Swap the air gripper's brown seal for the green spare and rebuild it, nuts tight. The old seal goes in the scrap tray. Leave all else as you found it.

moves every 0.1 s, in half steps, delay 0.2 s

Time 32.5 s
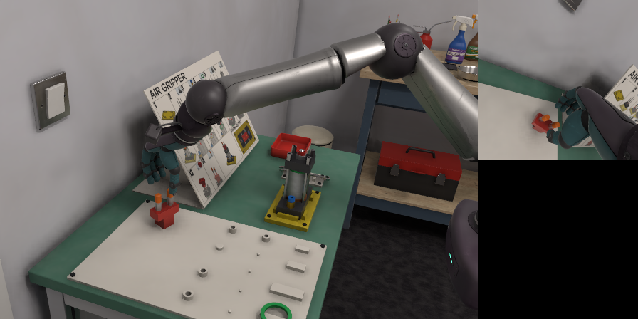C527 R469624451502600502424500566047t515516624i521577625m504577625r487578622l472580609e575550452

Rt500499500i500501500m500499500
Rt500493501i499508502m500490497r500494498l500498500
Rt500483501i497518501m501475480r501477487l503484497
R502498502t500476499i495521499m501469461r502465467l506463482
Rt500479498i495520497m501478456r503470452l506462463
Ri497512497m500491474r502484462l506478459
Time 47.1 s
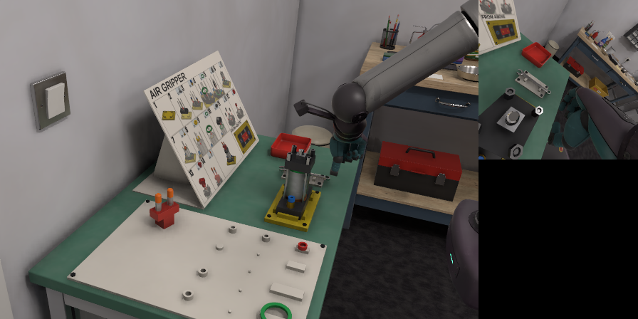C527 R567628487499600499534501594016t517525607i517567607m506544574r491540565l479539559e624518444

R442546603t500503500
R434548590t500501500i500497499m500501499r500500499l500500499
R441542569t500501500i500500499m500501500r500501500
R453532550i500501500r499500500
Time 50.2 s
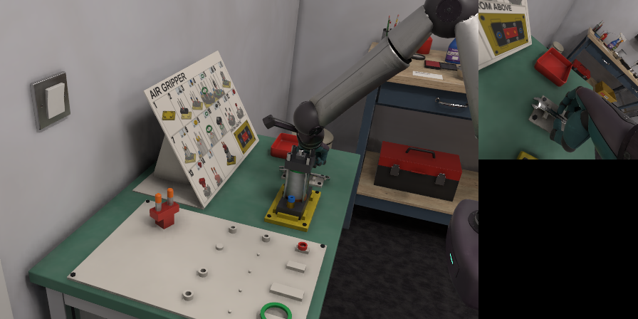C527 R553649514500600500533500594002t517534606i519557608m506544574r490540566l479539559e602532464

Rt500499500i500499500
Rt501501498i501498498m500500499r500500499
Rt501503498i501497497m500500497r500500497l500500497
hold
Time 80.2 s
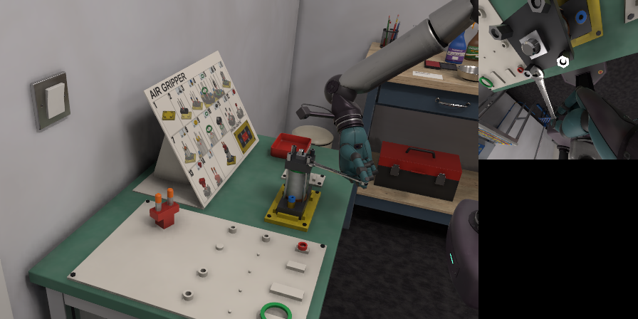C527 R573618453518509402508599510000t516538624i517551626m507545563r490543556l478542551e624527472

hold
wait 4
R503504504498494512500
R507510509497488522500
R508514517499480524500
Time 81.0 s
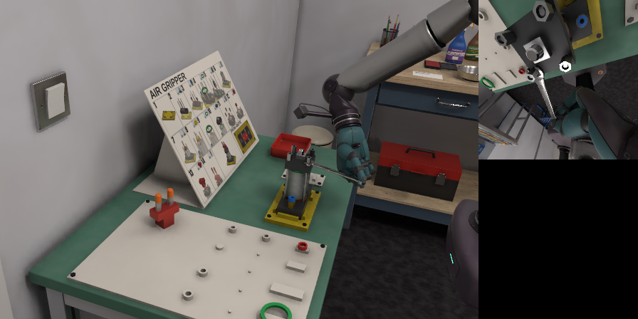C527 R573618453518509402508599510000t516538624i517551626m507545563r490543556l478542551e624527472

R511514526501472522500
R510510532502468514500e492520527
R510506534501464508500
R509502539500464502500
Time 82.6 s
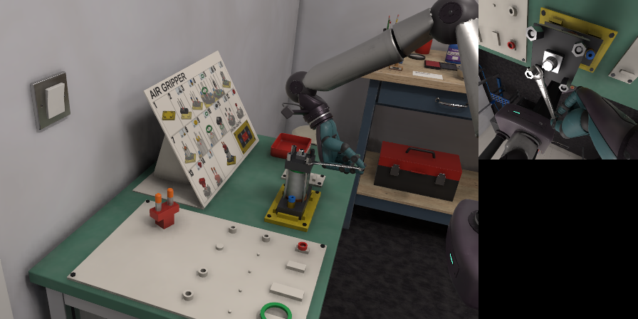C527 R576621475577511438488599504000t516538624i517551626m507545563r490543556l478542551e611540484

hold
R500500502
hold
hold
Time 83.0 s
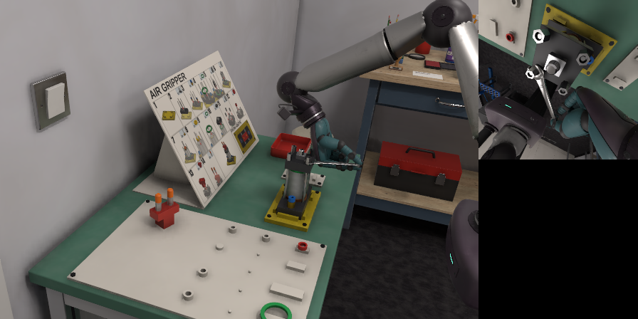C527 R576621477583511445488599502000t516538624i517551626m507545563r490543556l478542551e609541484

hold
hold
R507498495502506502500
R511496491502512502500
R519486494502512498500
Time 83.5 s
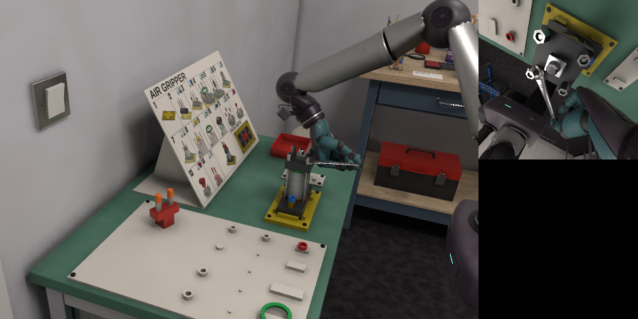C527 R576621477583511445488599503000t516538624i517551626m507545563r490543556l478542551e609541484

R522476501503508494500
R522462503505504491500e513486490
R518454502505502489500e514484488
R515462490497510492500
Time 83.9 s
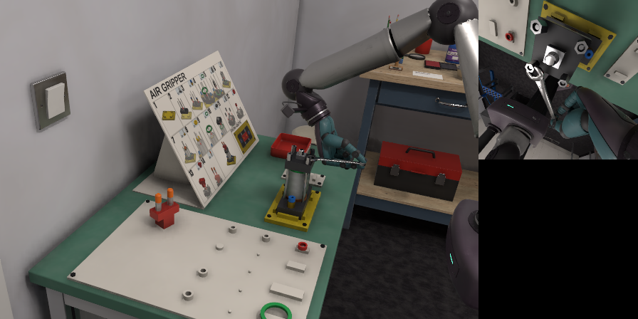C527 R579618477580510441490599505000t516538624i517551626m507545563r490543556l478542551e612538482

R513478477484520498500
R511494459469532502500
R509502447461542507500
R504504436454550510500
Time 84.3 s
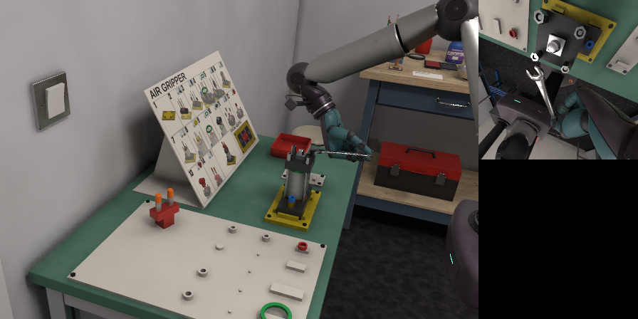C527 R580614474575505434493600500000t516538624i517551626m507545563r490543556l478542551e615537482

R501502432452556512500
R493498429454558510500
R487494430461560507500
R479488431478564499500
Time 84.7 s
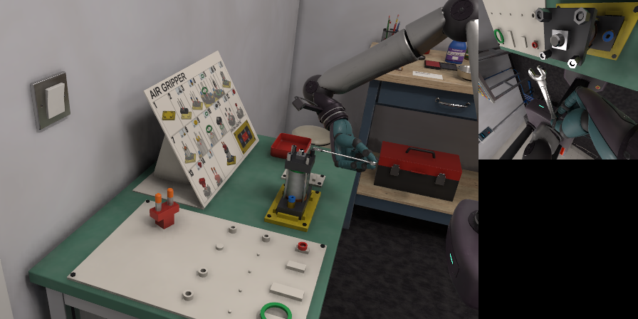C527 R580614462554489417484596478000t516538624i517551626m507545563r490543556l478542551e621538486

R474482432497568490500
R468480435510570481500
R462482437517570476500
R455484442518570472500
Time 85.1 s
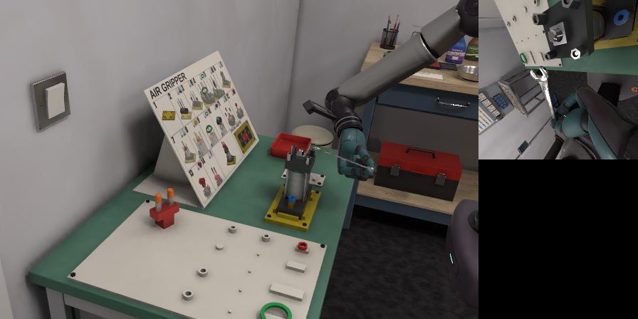C527 R574611451522482404479595477000t516538624i517551626m507545563r490543556l478542551e628532480

R449486445520570472500
R444490450520570472500
R439494456519572474500
R432496461515572478500
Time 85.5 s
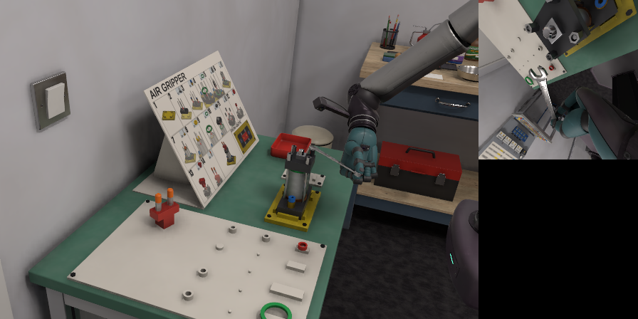C527 R564609442482492402488599494000t516538624i517551626m507545563r490543556l478542551e632522463

R428496467512574481500
R421498474510574485500
R416500479507576489500
R411502489505576491500
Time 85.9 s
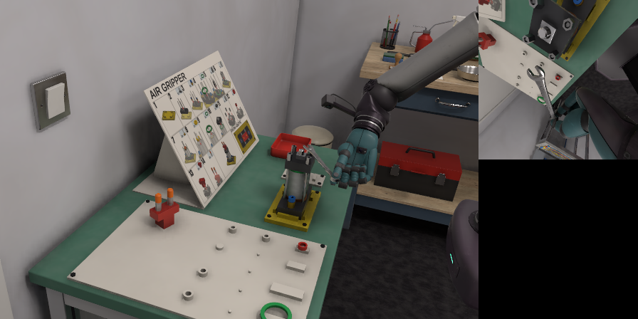C527 R551609437445503417500600504000t516538624i517551626m507545563r490543556l478542551e636516447

R408504496505576493500
R409504504505576493500
R410504511505578495500
R413498519499578496500
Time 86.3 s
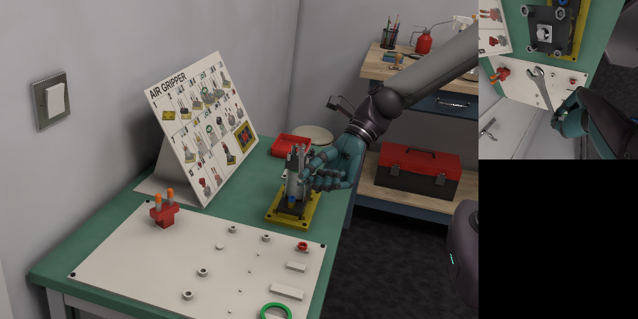C527 R535610437416509446507600506000t516538624i517551626m507545563r490543556l478542551e637515440

R416494527494578499500e468506532
R419492536490576501500e458512559
R422494542488576500500e447522582
R429498549490576499500e435528584
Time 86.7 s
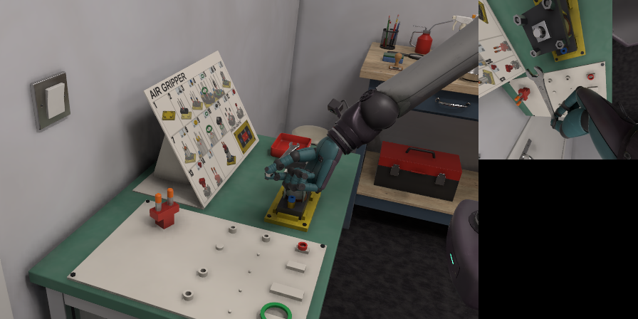C527 R520610443402509485509600500000t516538624i517551626m507545563r490543556l478542551e632516443

R430496556496576501500
R434496562499578504500
R441500567502578502500
R452504573502576502500
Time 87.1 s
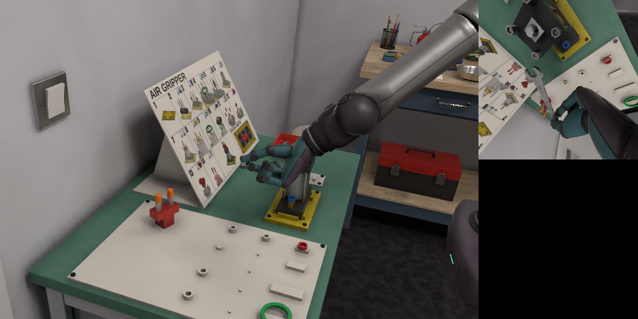C527 R509610453404510526508599493000t516538624i517551626m507545563r490543556l478542551e621521455

R462504576504576501500
R472506577502576500500
R482506580502576500500
R492506582502574500500
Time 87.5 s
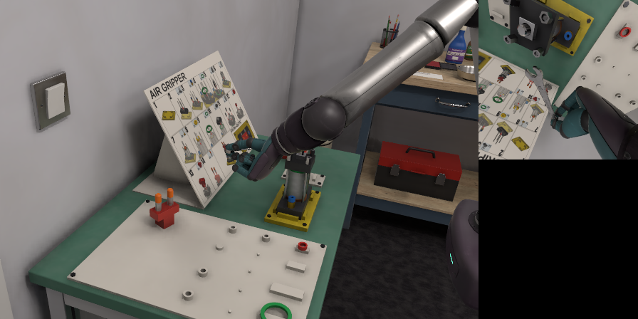C527 R503611466423509563504600491000t516538624i517551626m507545563r490543556l478542551e607527459

R500506581502574500500
R508508578502574500500
R513508574502570500500
R516510563502560500500
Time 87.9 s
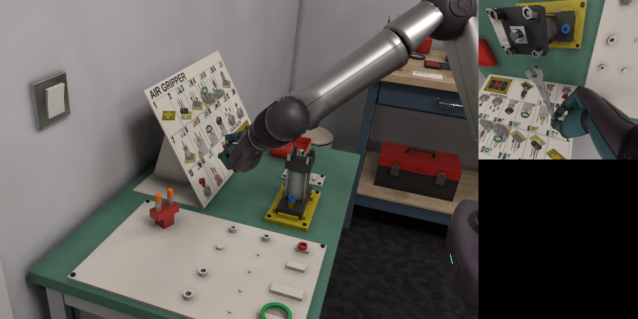C527 R503612480454508588500600491000t516538624i517551626m507545563r490543556l478542551e595534460

R516514550502546500500
R512526532502530500500
R508532519
R503528506
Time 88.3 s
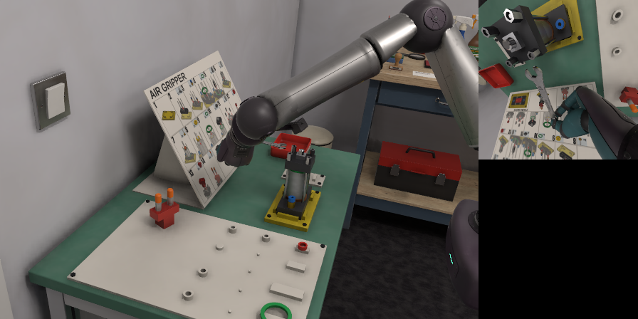C527 R506614489481507598498600492000t515538624i517551626m507545563r490543556l478542551e588540460

R502516502
hold
hold
hold
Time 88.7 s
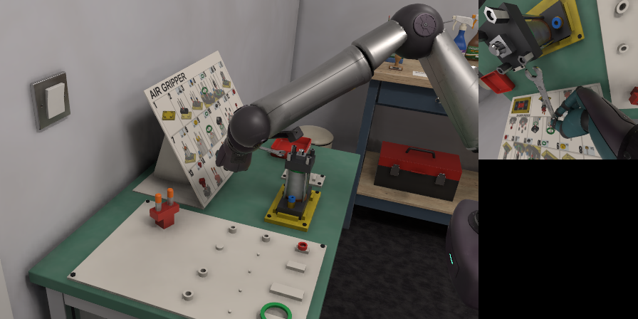C527 R506618490484507598498600493000t515538624i517551626m507545563r490543556l478542551e586542460

hold
hold
hold
hold
R504498502
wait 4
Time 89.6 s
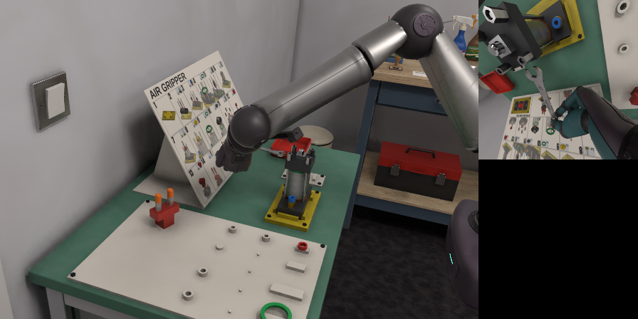C527 R506618490484507598498600493000t515538624i517551626m507545563r490543556l478542551e586542460

R504500499498498504500
R506502497497498506500
R511502495497498506500
R513500494498498504500
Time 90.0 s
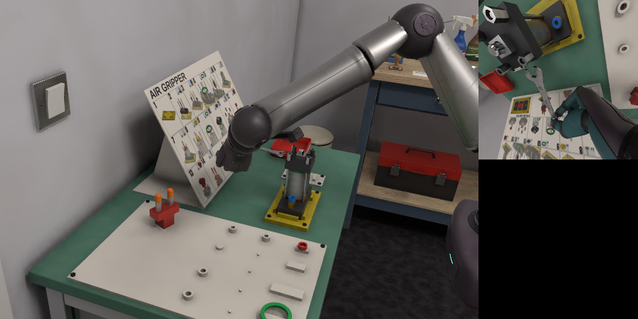C527 R507618490483507598496600492000t515538624i517551626m507545563r490543556l478542551e586541461

R515500494
R517498494
R519498496
R519498496
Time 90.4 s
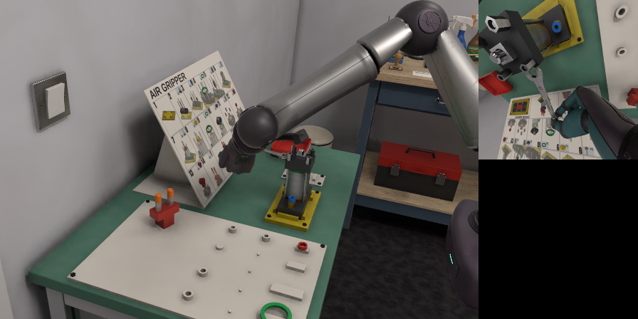C527 R508618489482508598495599491000t515538624i517551626m507545563r490543556l478542551e588540461

hold
hold
hold
R504500501
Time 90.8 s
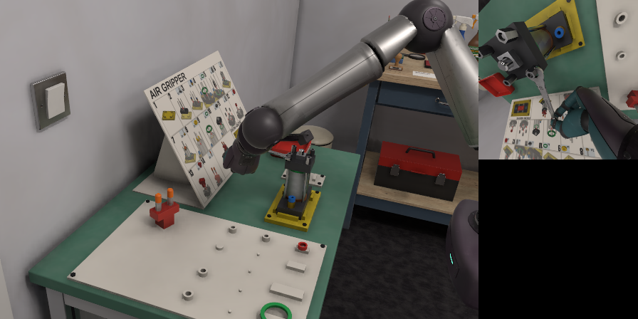C527 R510618489482508598495599491000t515538624i517551626m507545563r490543556l478542551e589539460

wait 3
R499502496499494496500
R497506490497488490500
R494512481496478485500
R493512473496470485500e507500511
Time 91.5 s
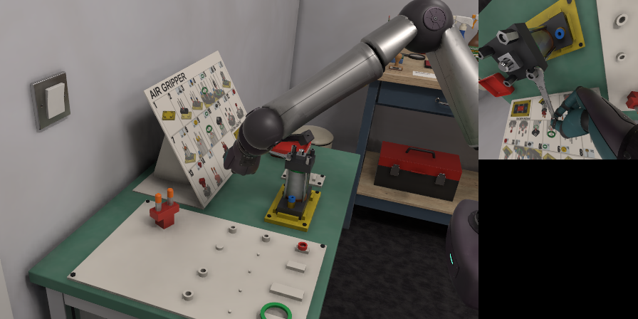C527 R510619488480509598497599490000t516538624i517551626m507545563r490543556l478542551e589539460

R494508469497466490500
R494504465499464494500
R493502459498462498500
R494500455498462500500
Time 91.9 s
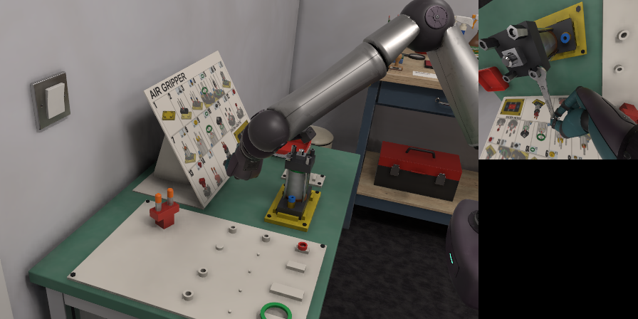C527 R509621485465512593505599489000t517538624i517551626m507545563r490543556l478542551e591538462

R498500455500460500500
R500498456500460500500
R501498458500462500500
R503498458500462500500
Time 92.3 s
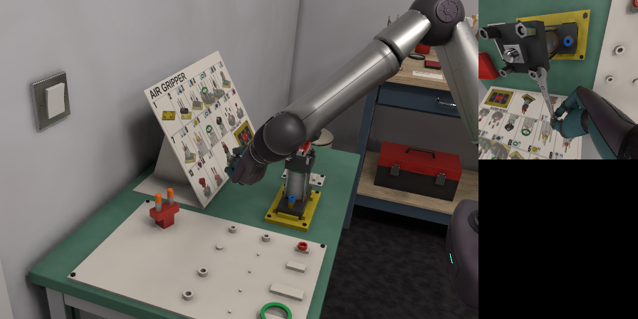C527 R507621478446512583508599491000t516538624i517551626m507545563r490543556l478542551e595535462

R507500461500462500500
R509500463500462500500
R511498465500462500500
R512498467500464500500
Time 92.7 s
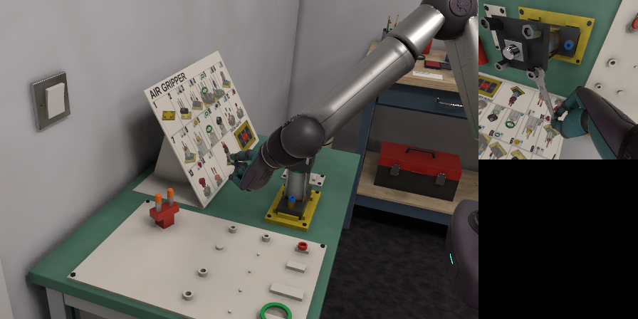C527 R506621471430512571510599492000t516538624i517551626m507545563r490543556l478542551e600532461

R512498471498468500500
R511500475498474500500
hold
hold
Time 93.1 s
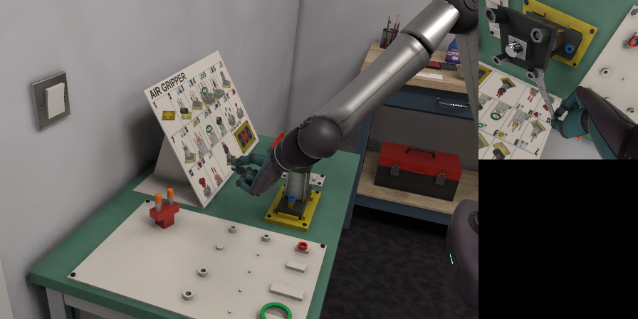C527 R507621466419512557511599494000t515538624i517551626m507545563r490543556l478542551e605529461

R504498499500496500500
hold
hold
hold
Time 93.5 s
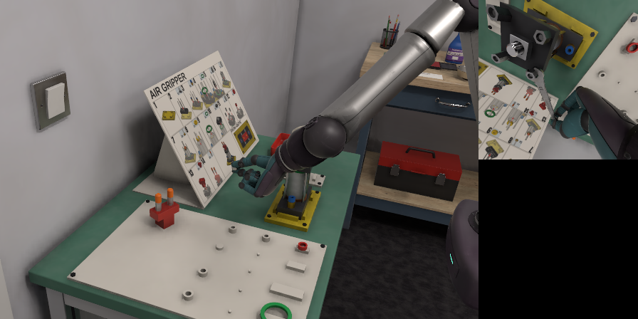C527 R508621464416513554511599494000t515538624i517551626m507545563r490543556l478542551e606528461

hold
R499498506502506500500
R497498508502510500500
R491492505499510504500
R486482500497508506500
R484468496495504509500
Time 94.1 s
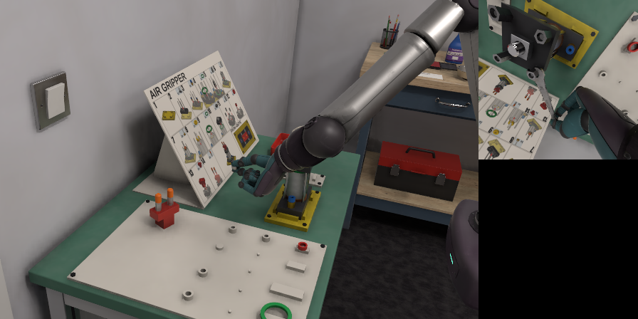C527 R507621465418512556511599495000t515538624i517551626m507545563r490543556l478542551e605529461

R484458496495502511500t502513495
R487458504495506511500
R491466519497514510500
R493478537497526506500
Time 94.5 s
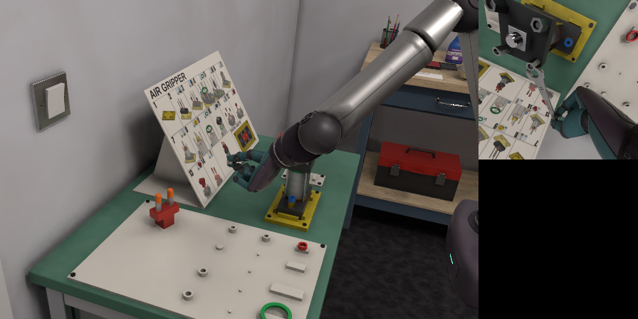C527 R504616465419509558506600492000t516538624i517551626m507545563r490543556l478542551e606528460

R495488554500536502500
R498494564500542502500
R503496569500546500500
R507498571500548500500
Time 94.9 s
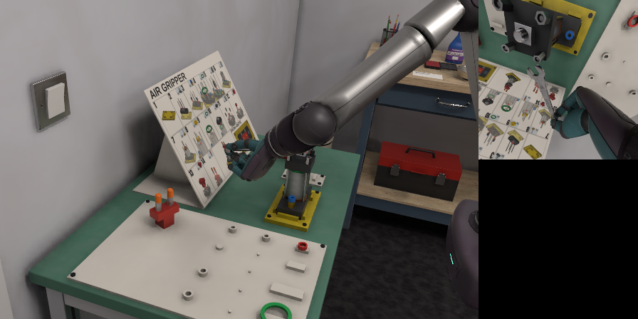C527 R503613471428508569502600490000t516538624i517551626m507545563r490543556l478542551e604529460

R511498572500548500500
R513500572500548500500
R515498572500548500500
R517500571500548500500
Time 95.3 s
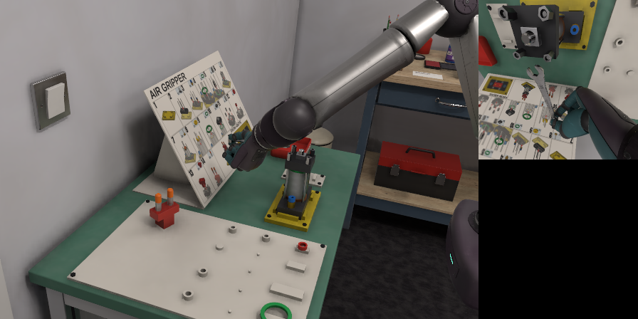C527 R505613483448508585499599490000t516538624i517551626m507545563r490543556l478542551e599532461

R520500567500546500500e470530516
R519506557500540500500
R516512546502532500500
R512522532
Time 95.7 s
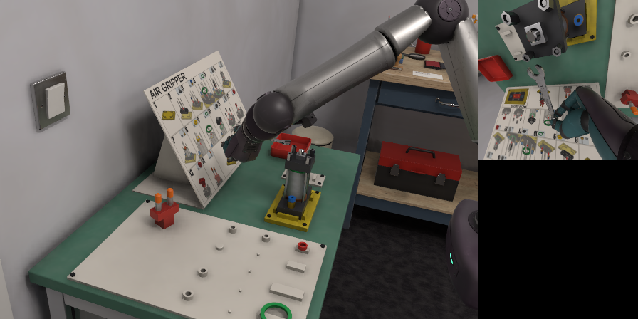C527 R508613495471508595496599491000t516538624i517551626m507545563r490543556l478542551e594537464

R508532517500510500500
R505526507
hold
hold
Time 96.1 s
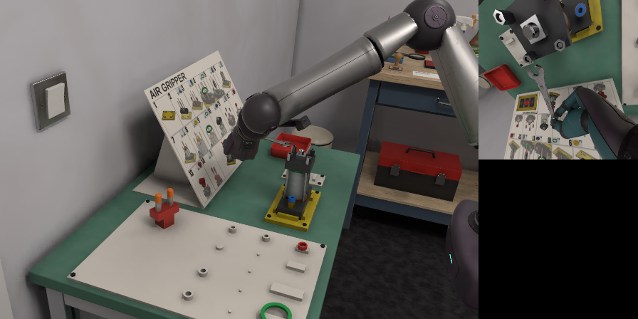C527 R510617500482508598495600491000t516538624i517551626m507545563r490543556l478542551e591540465

hold
hold
hold
hold
R504500499498500498500
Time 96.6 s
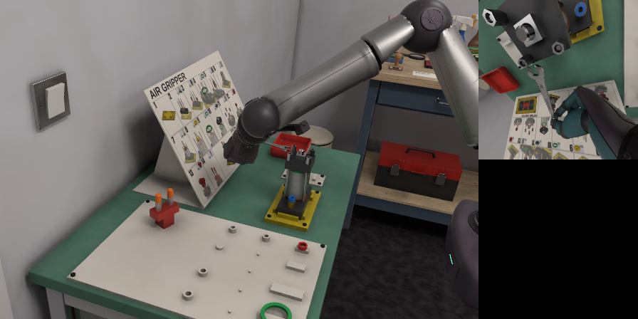C527 R510618500482508598495600491000t516538624i517551626m507545563r490543556l478542551e591540465

R506502497499498496500
R513502496499498496500
R517500494
R521498495
R521498495
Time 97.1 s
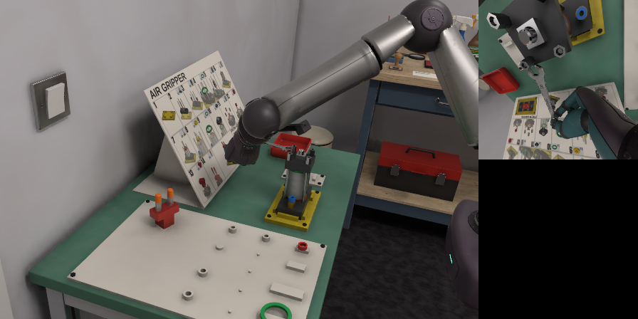C527 R511618499482509598497600491000t516538624i517551626m507545563r490543556l478542551e592540465

R517500496
Rt501513496i502487495
hold
hold
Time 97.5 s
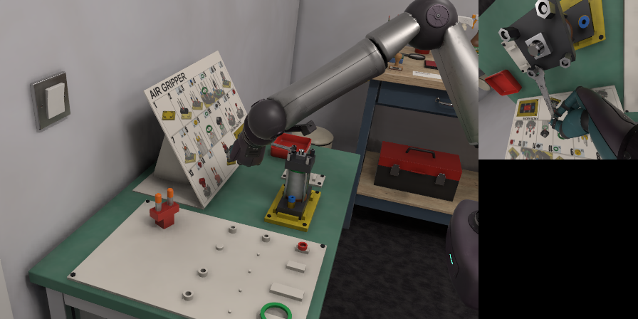C527 R514619499482509598498600490000t516538624i518551626m507545563r490543556l478542551e593538465

hold
hold
hold
R499502496496496503500
R497506490493490505500
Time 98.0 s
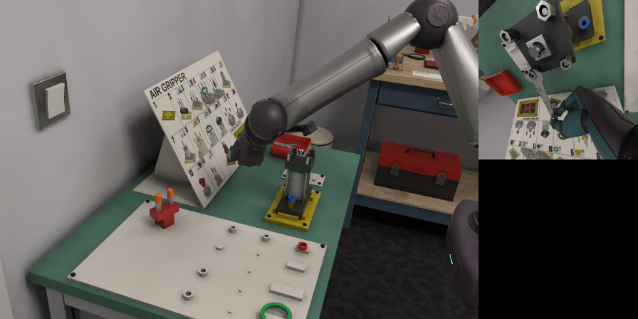C527 R514619498482509598498600490000t516538624i519551626m507545563r490543556l478542551e593538465

R494508481492480499500
R493510473493472493500
R494508469495466493500
R492504465497464496500
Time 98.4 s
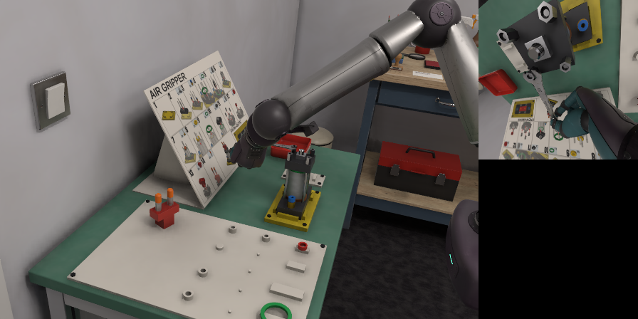C527 R513620496473512596499599487000t516538624i519551626m507545563r490543556l478542551e595537465

R491502459498462498500
R493500457500462500500
R495500457500462500500
R498498455500460500500
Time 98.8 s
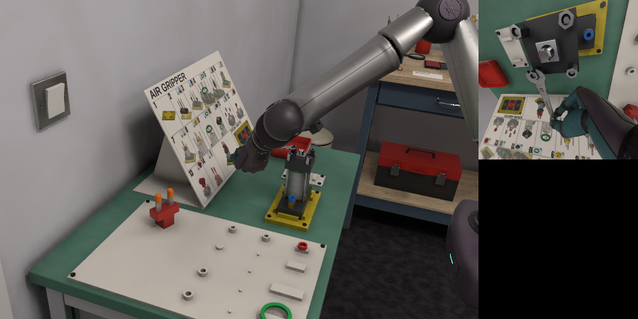C527 R511621492456514589503599486000t517537625i519550626m507545563r490543556l478542551e599535465

R500500456500460500500
R503498458500462500500
R505500460500462500500
R507498463500462500500
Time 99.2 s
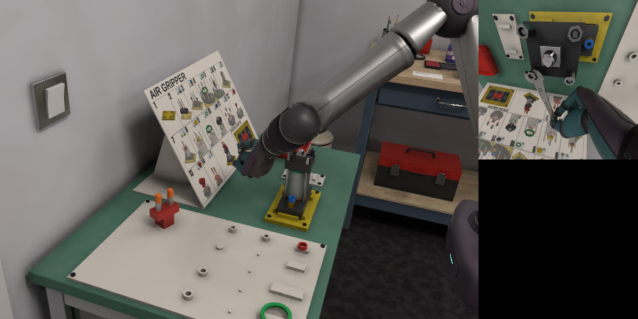C527 R510621484438514577506599487000t517538624i519551626m507545563r490543556l478542551e604531464

R509498465500462500500
R510498467500464500500
R510500471500468500500
R509500477500474500500
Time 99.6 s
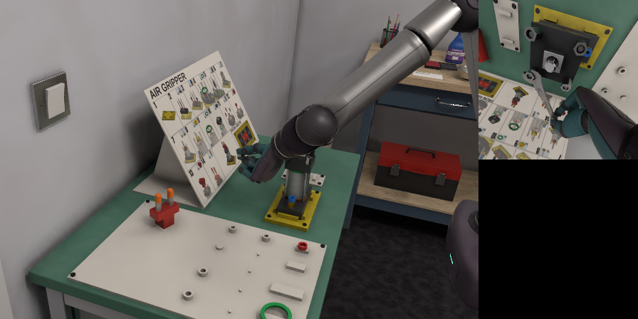C527 R510621478424514563508599489000t516538624i519551626m507545563r490543556l478542551e609528464

R508500485
R505498493500490500500
Rt502514495
hold
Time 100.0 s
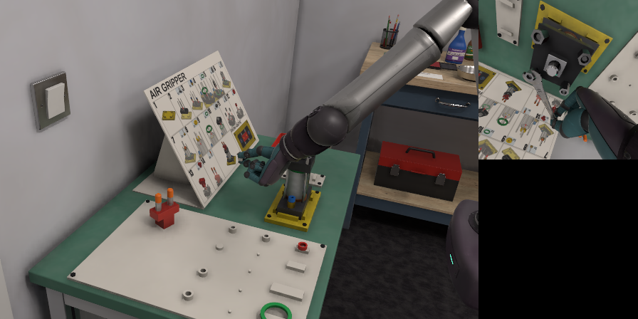C527 R511621475417514554510599490000t516538624i519551626m507545563r490543556l478542551e612527463

hold
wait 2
R499498506498506500500
R495496509498512502500t502511496i500489495e489508511
R487486504497512506500t502507498i499493497
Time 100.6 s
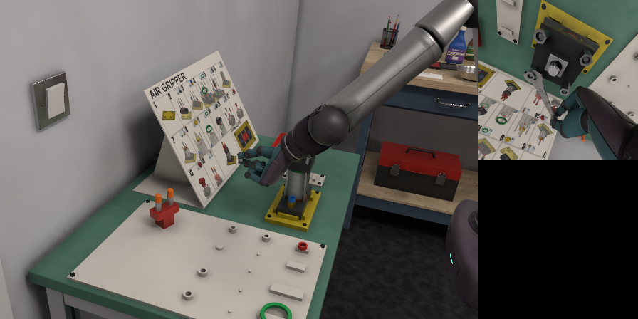C527 R511621474416514553510599490000t516538624i519551626m507545563r490543556l478542551e612527463

R484476498497508510500m500500501
R483462492495502511500i500493498r500500501
R487454488496498512500t502508498l500499501
R498460482501484506500
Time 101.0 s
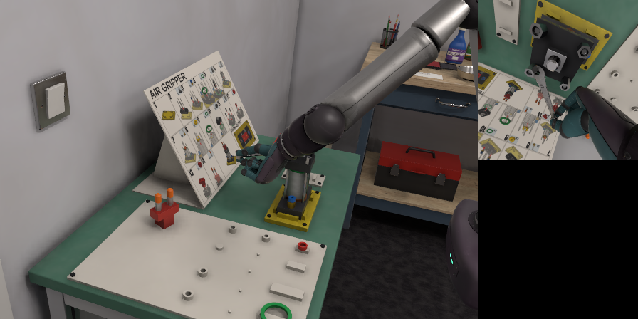C527 R509619475419512558506599488000t517538624i517551625m507545563r490543556l478542551e612527464

R512474473510470501500t501508498i502491497
R529490463519454494500t499509497r500500499
R540498457525444491500l501501499
R558506453526434487500i501490497
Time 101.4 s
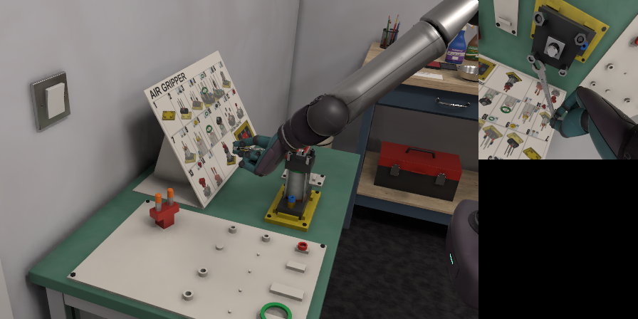C527 R508613472414509550504599490000t518538625i517552626m507545563r490543557l478541552e617524461

R574512455522430483500m500500499
R588516461521428480500i501489496
R595516466519428480500t500511496
R601516471517428480500t500513496i502489496
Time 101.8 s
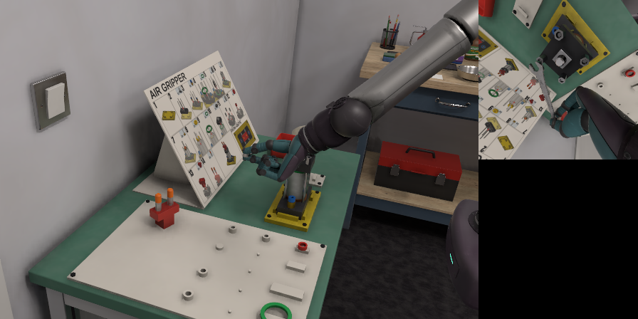C527 R516614463402511518512599506000t517537625i517551625m507545563r490543556l479542551e627519453

R610514478513428477500t500515495i502489496
R622510492507428475500
R633506503500428472500
R642502512494428471500
